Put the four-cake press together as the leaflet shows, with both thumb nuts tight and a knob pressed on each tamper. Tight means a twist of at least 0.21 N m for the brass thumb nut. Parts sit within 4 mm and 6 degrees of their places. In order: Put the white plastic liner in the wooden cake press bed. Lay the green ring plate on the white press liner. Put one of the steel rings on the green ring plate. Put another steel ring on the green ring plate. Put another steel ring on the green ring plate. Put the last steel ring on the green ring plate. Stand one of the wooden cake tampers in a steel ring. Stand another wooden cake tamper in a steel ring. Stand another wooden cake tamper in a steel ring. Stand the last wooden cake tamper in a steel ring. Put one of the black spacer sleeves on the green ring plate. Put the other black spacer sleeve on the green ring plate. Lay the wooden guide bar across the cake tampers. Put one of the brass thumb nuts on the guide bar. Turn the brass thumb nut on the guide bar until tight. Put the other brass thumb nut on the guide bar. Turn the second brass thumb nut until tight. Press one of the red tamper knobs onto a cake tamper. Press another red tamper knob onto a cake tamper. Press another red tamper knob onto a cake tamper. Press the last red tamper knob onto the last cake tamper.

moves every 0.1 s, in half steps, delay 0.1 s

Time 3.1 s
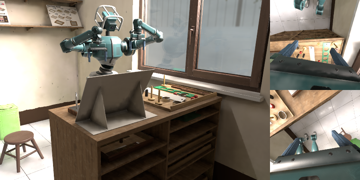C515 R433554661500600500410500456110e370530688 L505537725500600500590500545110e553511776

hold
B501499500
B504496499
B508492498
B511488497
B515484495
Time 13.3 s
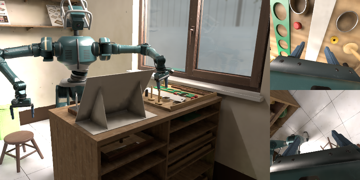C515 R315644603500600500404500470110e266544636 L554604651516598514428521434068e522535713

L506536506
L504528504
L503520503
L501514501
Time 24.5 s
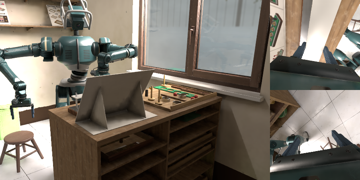C515 R316644603500600500404500470110e266544636 L451593585489599511432484572059e494533644

L500508497
L501514499
L501516499
L503518500
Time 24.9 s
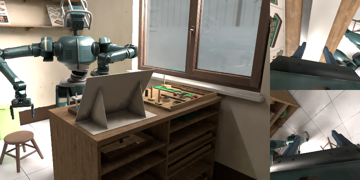C515 R316644603500600500404500470110e266544636 L451595585489599511432484571059e494534643

L503518500
L503518500
L501516499
L501518499499502499500
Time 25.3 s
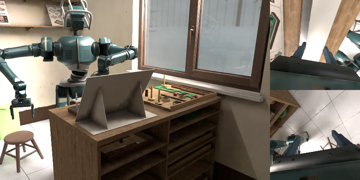C515 R316644603500600500404500470110e266544636 L451599585489599511432484571059e494536644

L501518499497502497500
L501518499496502496500
L501516499494502497500
L501516499494502497500
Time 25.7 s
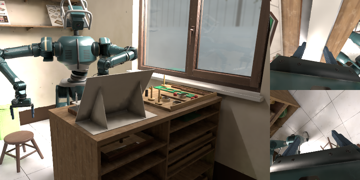C515 R316644603500600500404500470110e266544636 L451603585491599510432487572059e494538644

L501516499496502496500
L501516499494502494500
L501516499493502496500
L501514499494502497500
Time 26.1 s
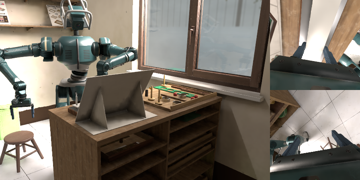C515 R316644603500600500404500470110e266544636 L451606585494600506431492572059e494539644

L501512499497502497500
L501510499497502497500
L500508500
hold
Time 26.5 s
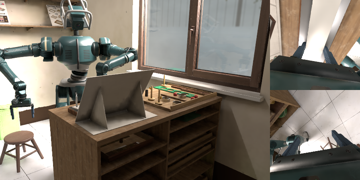C515 R316644603500600500404500470110e266544636 L451609585496600504431494572059e494539644

L500504500500502500500
hold
hold
L500500500
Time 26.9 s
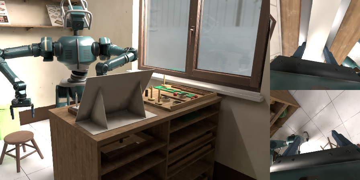C515 R316644603500600500404500470110e266544636 L451609585497600503431496572059e494539644

hold
hold
hold
hold
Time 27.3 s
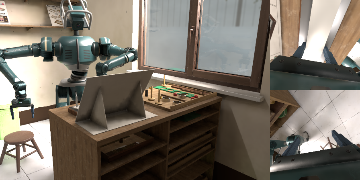C515 R316644603500600500404500470110e266544636 L451609585497600503431495572059e495539644

hold
hold
hold
L500500500500500500515
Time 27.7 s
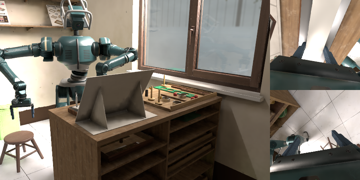C515 R316644603500600500404500470110e266544636 L451609585497600503431495572059e495539644

hold
hold
hold
hold
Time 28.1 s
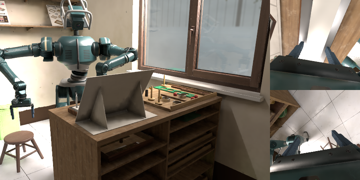C515 R316644603500600500404500470110e266544636 L451609585497600503431495572074e495539644

hold
L499490499
L499474499500502500505
L500452497
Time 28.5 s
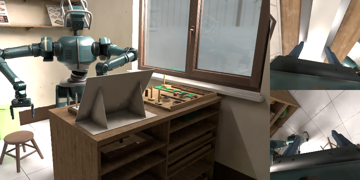C515 R316644603500600500404500470110e266544636 L451608585497600503431495572074e495539644

L504434499500500500511
L513416507499498499500
L521406519497496497506
L533408529497494494500
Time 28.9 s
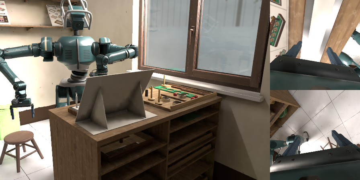C515 R316644603500600500404500470110e266544636 L453592586497600502431497572090e498530647

L543422536499490496500
L557446545497484497500
L571470554499478499500
L579488560501474499500
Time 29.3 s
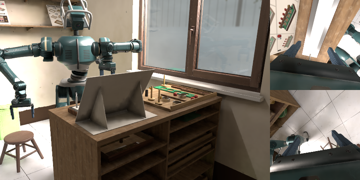C515 R316644603500600500404500470110e266544636 L463577595500600499424500565092e507524659

L582498563503472500500
L582500565500470500500e546502586
L582500568500470500500
L584502567501470499500
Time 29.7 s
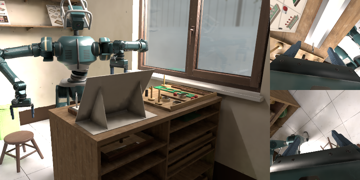C515 R316644603500600500404500470110e266544636 L479576607500600500413500550092e515525672

L586504561501470499500
L585504557500472500500
L581502555500472500500
L579502560503470500500
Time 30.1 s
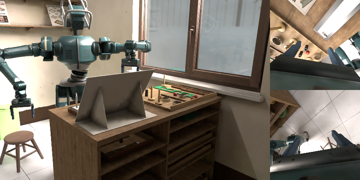C515 R316644603500600500404500470110e266544636 L499577622500600500404500527092e522528696

L581502564503470500500
L582504565500470500500
L581506564499472499500
L582506563501472499500
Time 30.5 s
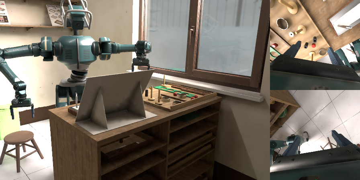C515 R316644603500600500404500470110e266544636 L516577636500600500400500505092e522532712

L582504563501470499500
L586502564501470499500
L589500564500470500500
L589500561500472500500e491514537
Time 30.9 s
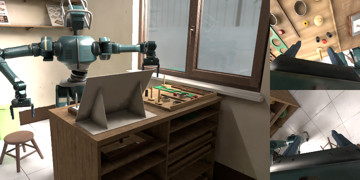C515 R316644603500600500404500470110e266544636 L532578648500600500401500486092e520533722

L586500561501472499500
L584498561501470499500
L584498561499470499500
L585502563499470499500
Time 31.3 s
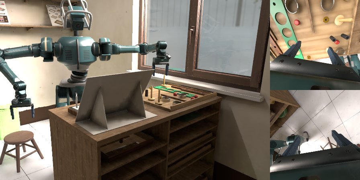C515 R316644603500600500404500470110e266544636 L553578664500600500408500462092e518535729

L584506564501472499500
L578516561501474499500
L570532555501476499500
L556554546501480499500
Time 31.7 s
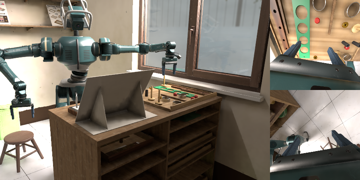C515 R316644603500600500404500470110e266544636 L570580678500600500417500444092e518535730

L543570533500486500500
L531572523499490499500
L524564516500492497500
L515552510
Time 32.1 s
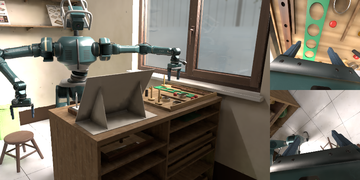C515 R316644603500600500404500470110e266544636 L578595685500600500424500435092e518535729

L508540506500498500500
L503522503
hold
hold
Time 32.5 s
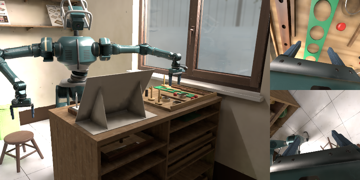C515 R316644603500600500404500470110e266544636 L580602686500600501425500434092e518536727

hold
L500520500
L500540503
L498548504500498500500
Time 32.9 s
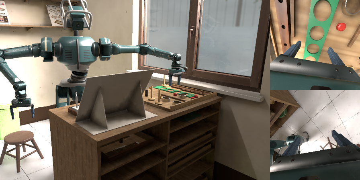C515 R316644603500600500404500470110e266544636 L580603686500600500425500434092e519536727

L497546503
L499538501
L500526503
L501512501
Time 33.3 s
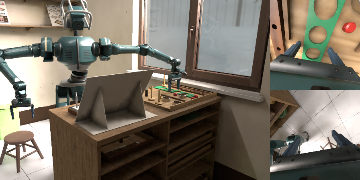C515 R316644603500600500404500470110e266544636 L580613687500600501425500433092e519536725

L500504500
hold
hold
L499500499499500499493
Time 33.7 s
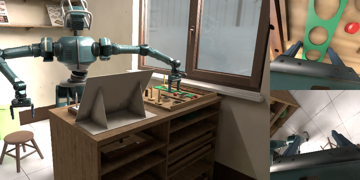C515 R316644603500600500404500470110e266544636 L580615687500600500425500433092e519536725

L497502497
L499502499500500500493
L500500500500500500493
L500500500500500500493
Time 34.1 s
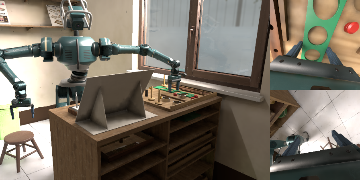C515 R316644603500600500404500470110e266544636 L579615686501600500425501433080e519536725

L500500500500500500493
hold
hold
hold
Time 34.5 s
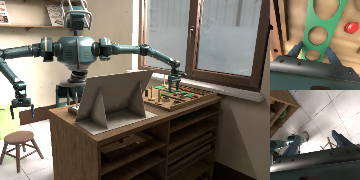C515 R316644603500600500404500470110e266544636 L579615686501600500425500433080e519536725

L501490499
L501478499
L500466500
L500456500
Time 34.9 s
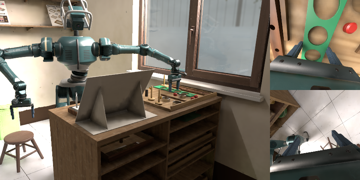C515 R316644603500600500404500470110e266544636 L580612686501600500425501434080e519536726

L499446499
L497434497
L499420499
L499410499
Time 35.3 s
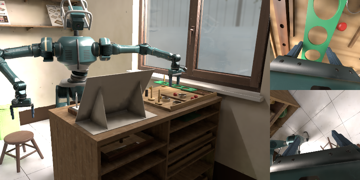C515 R316644603500600500404500470110e266544636 L579599686501600500425501434080e518535729

L497412497
L493420493500504500500
L479440481500510500500
L464458471500516500500
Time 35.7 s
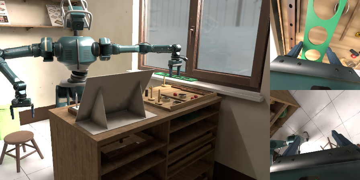C515 R316644603500600500404500470110e266544636 L578581685501600500424500435080e518534729

L450476462501522501500
L439490456500528500500
L434498452499530501500e498508507
L434498452499530501500
